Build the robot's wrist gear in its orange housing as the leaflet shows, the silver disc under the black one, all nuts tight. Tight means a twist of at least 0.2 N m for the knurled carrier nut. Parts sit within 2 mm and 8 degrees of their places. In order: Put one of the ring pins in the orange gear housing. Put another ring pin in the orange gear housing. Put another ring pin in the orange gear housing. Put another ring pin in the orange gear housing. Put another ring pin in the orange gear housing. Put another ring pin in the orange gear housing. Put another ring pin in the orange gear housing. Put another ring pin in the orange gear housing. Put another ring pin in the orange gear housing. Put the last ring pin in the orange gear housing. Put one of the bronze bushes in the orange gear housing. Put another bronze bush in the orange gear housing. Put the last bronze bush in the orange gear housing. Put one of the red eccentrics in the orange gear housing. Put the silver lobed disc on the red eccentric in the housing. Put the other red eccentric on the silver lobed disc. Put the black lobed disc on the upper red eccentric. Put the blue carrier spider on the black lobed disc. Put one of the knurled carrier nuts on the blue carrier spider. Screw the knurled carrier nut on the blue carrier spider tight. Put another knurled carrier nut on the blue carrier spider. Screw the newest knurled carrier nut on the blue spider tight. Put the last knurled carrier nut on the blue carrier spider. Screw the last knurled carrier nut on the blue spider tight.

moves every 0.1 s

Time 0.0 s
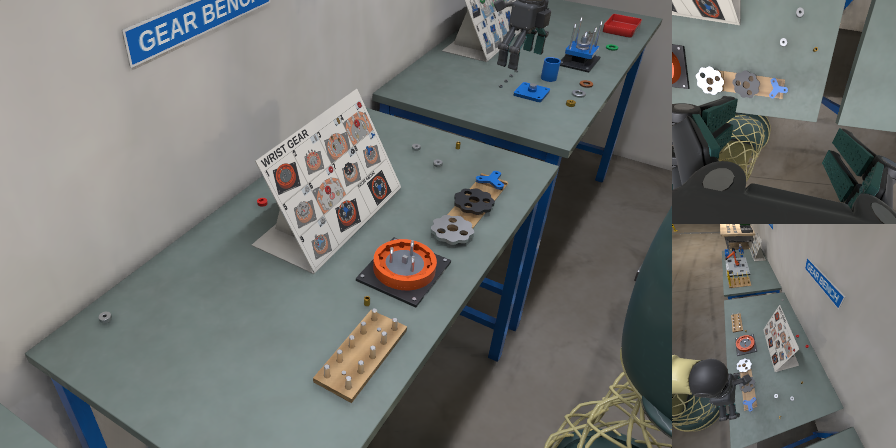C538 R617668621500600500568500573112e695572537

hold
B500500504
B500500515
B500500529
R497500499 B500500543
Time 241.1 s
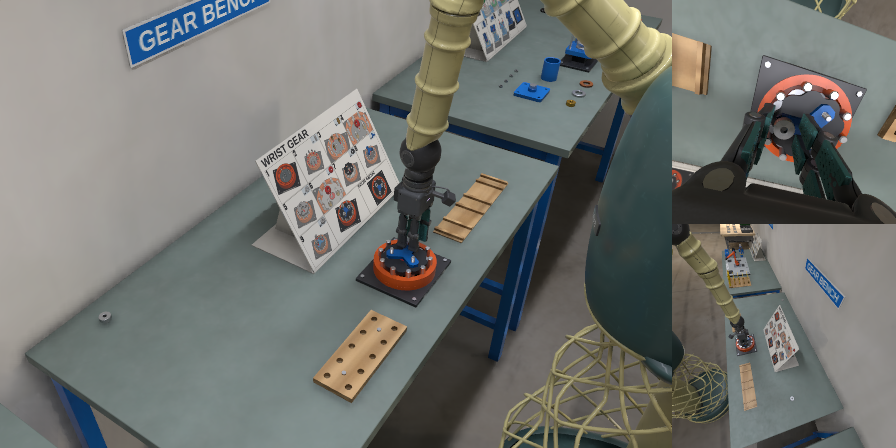C538 R547738533500600499444500417035e568562519

hold
hold
hold
R500500499500499500500
R500500500500488500500
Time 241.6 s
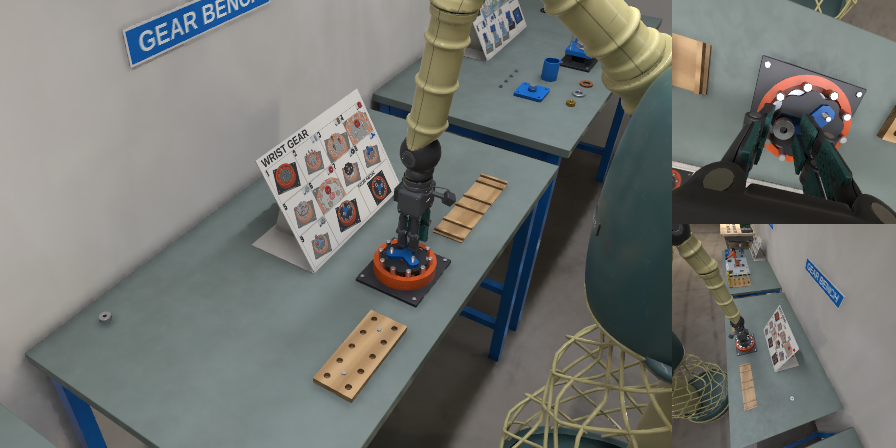C538 R547738533500600499447499415035e568562521

R500500500500476500500
R500500500500471500500
R500500500500470500500
R500499500500469500500
R500499500500469500500
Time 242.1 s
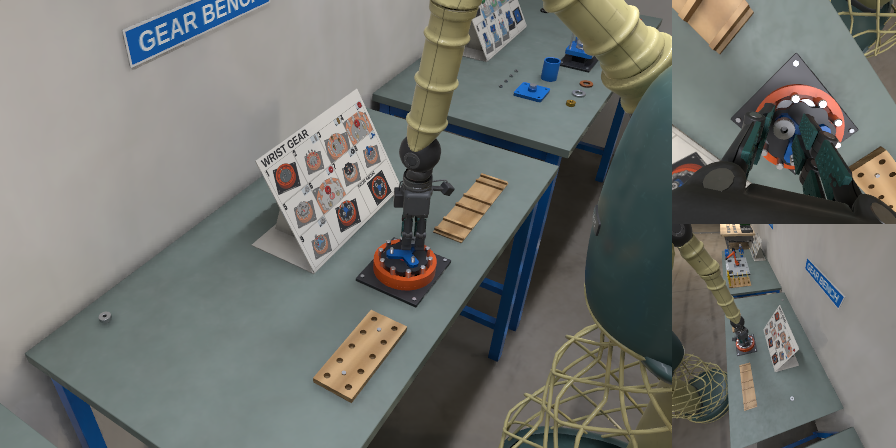C538 R547738533500600499500499400035e568562525

R501500500500470500500
R501500499500470500500
R500500499500470500500
R500500500500470500500
R500500500499470500500
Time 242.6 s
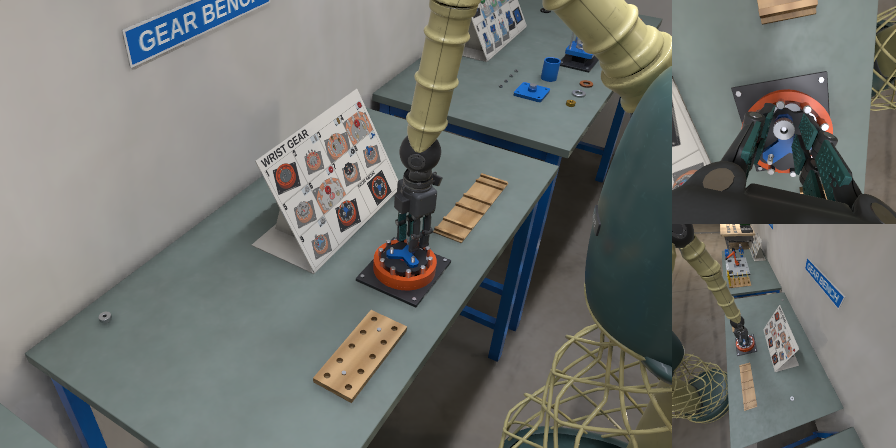C538 R547738533501600500555499416035e569562528

R500500500499470500500
R500500500500470500500
R500500500500470500500
R500499499500470500500
R500499500500470500500
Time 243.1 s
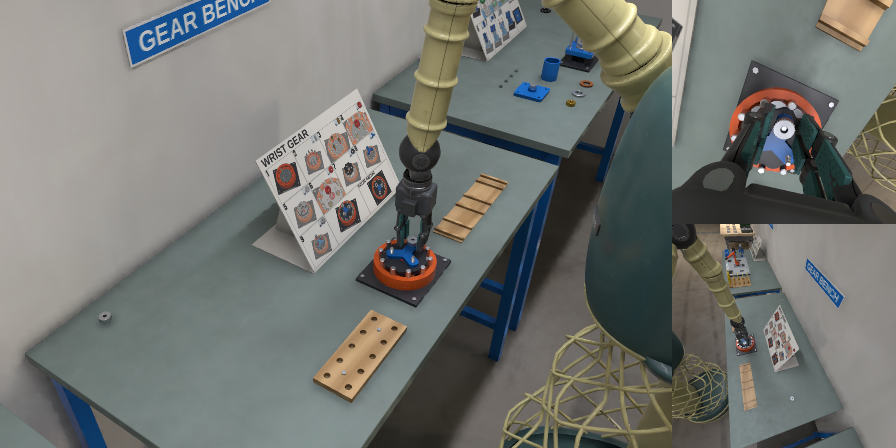C538 R547738533501600499592499460035e569562532

R501500500500470500500
R500500499500470500500
R500500499500470500500
R500500500500470500500
R500500500500470500500
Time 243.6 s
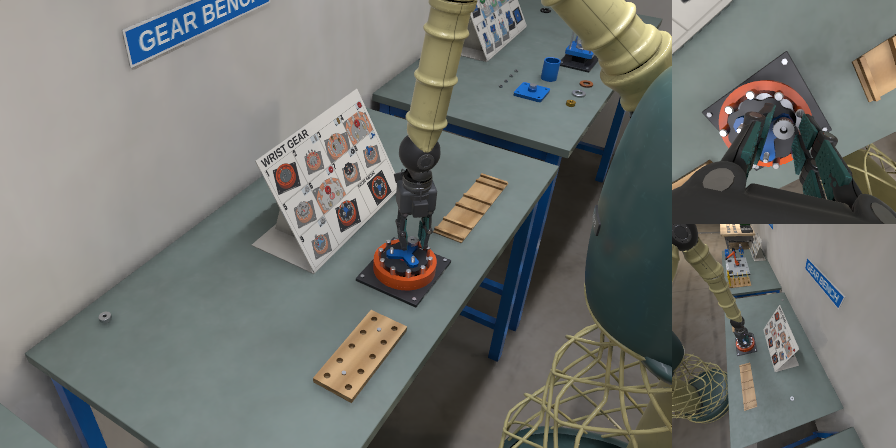C538 R547738533501600500599499517035e569562535

R500500500500470500500
R500500499500470500500
R500500499500470500500
R500500500500470500500
R500499500500470500500
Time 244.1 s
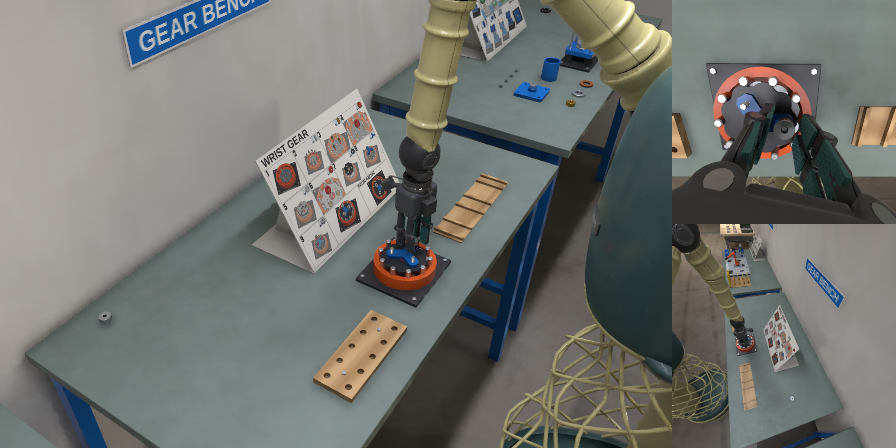C538 R547738533501600500573499568035e570562539

R500499500500471500500
R500500500500482500500
R500500500500494500500
hold
hold
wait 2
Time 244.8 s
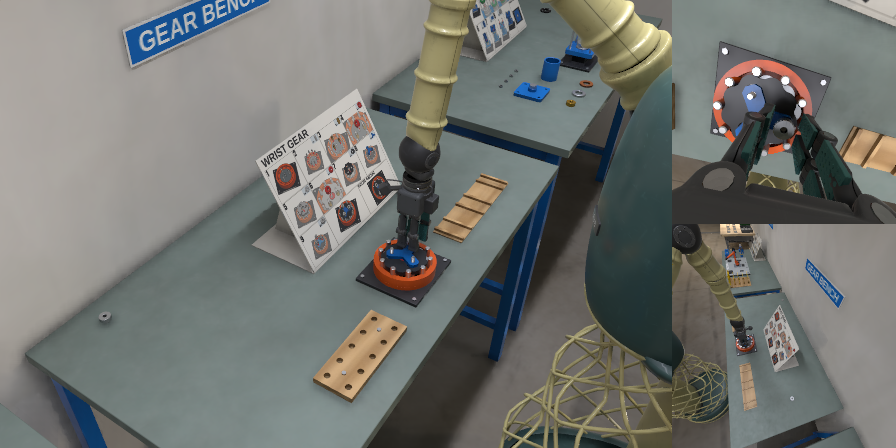C538 R547738533501600501556499583035e570562541

hold
R500500500500500500465
hold
hold
hold
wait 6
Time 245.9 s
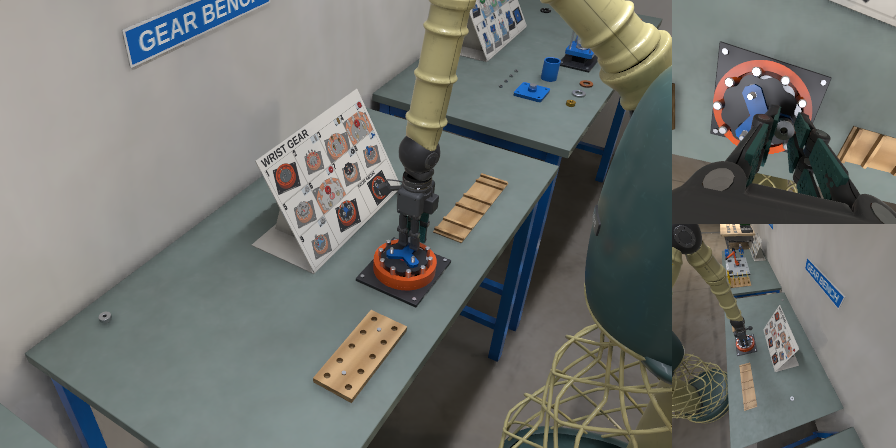C538 R547738533501600501556499583022e570562541

hold
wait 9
R501500500500506500500
R501500499500520500500
R501500499500530500500
R500500499500533500500
